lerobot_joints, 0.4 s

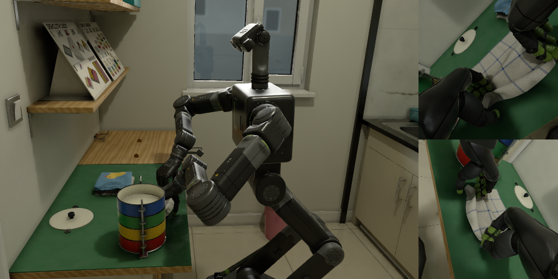R joints 72 45 -104 129 27 -56 60, 339 -66 36, 0 0 -100, 73 68 0, 0, tips 15 39 123, 19 51 125, 5 46 125, -12 47 122, -28 49 109. L joints 56 37 -92 126 15 -84 85, 356 71 16, -1 0 -100, -99 14 1, 42, tips 15 -18 124, 22 -75 125, 4 -76 126, -12 -76 122, -28 -78 109. Torso joints 279. Base. Camera 371 1274 700, -13 -94 -31, -99 13 3
{"right_j1.pos": 71.6, "right_j2.pos": 45.0, "right_j3.pos": -103.9, "right_j4.pos": 129.3, "right_j5.pos": 27.3, "right_j6.pos": -55.5, "right_j7.pos": 59.6, "right_grip.pos": 0, "right_thumb_x.pos": 15.3, "right_thumb_y.pos": 39.2, "right_thumb_z.pos": 123.4, "right_index_x.pos": 19.3, "right_index_y.pos": 51.4, "right_index_z.pos": 125.2, "right_middle_x.pos": 5.5, "right_middle_y.pos": 45.6, "right_middle_z.pos": 124.9, "right_ring_x.pos": -12.4, "right_ring_y.pos": 46.6, "right_ring_z.pos": 122.0, "right_little_x.pos": -28.0, "right_little_y.pos": 49.5, "right_little_z.pos": 108.9, "left_j1.pos": 55.9, "left_j2.pos": 36.9, "left_j3.pos": -91.9, "left_j4.pos": 126.5, "left_j5.pos": 15.4, "left_j6.pos": -84.3, "left_j7.pos": 85.1, "left_grip.pos": 44, "left_thumb_x.pos": 15.2, "left_thumb_y.pos": -18.3, "left_thumb_z.pos": 124.4, "left_index_x.pos": 21.7, "left_index_y.pos": -75.1, "left_index_z.pos": 125.2, "left_middle_x.pos": 4.2, "left_middle_y.pos": -75.7, "left_middle_z.pos": 125.7, "left_ring_x.pos": -12.4, "left_ring_y.pos": -76.1, "left_ring_z.pos": 121.8, "left_little_x.pos": -28.0, "left_little_y.pos": -78.0, "left_little_z.pos": 109.3, "t1.pos": 278.5, "forward.pos": 0.0, "left.pos": 0.0, "turn_left.pos": 0.0}

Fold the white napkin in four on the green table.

{"right_j1.pos": 71.6, "right_j2.pos": 45.0, "right_j3.pos": -103.9, "right_j4.pos": 129.3, "right_j5.pos": 27.3, "right_j6.pos": -55.6, "right_j7.pos": 59.5, "right_grip.pos": 0, "right_thumb_x.pos": 18.2, "right_thumb_y.pos": 61.1, "right_thumb_z.pos": 113.9, "right_index_x.pos": 19.6, "right_index_y.pos": 39.3, "right_index_z.pos": 119.4, "right_middle_x.pos": 4.7, "right_middle_y.pos": 39.7, "right_middle_z.pos": 121.4, "right_ring_x.pos": -12.4, "right_ring_y.pos": 46.5, "right_ring_z.pos": 122.0, "right_little_x.pos": -27.9, "right_little_y.pos": 49.4, "right_little_z.pos": 108.9, "left_j1.pos": 56.8, "left_j2.pos": 36.8, "left_j3.pos": -90.8, "left_j4.pos": 127.6, "left_j5.pos": 17.1, "left_j6.pos": -85.6, "left_j7.pos": 84.6, "left_grip.pos": 44, "left_thumb_x.pos": 15.0, "left_thumb_y.pos": -18.4, "left_thumb_z.pos": 124.4, "left_index_x.pos": 20.6, "left_index_y.pos": -75.1, "left_index_z.pos": 125.2, "left_middle_x.pos": 4.1, "left_middle_y.pos": -75.6, "left_middle_z.pos": 124.9, "left_ring_x.pos": -12.5, "left_ring_y.pos": -76.3, "left_ring_z.pos": 121.8, "left_little_x.pos": -27.9, "left_little_y.pos": -78.2, "left_little_z.pos": 109.3, "t1.pos": 278.5, "forward.pos": 0.0, "left.pos": 0.0, "turn_left.pos": 0.0}
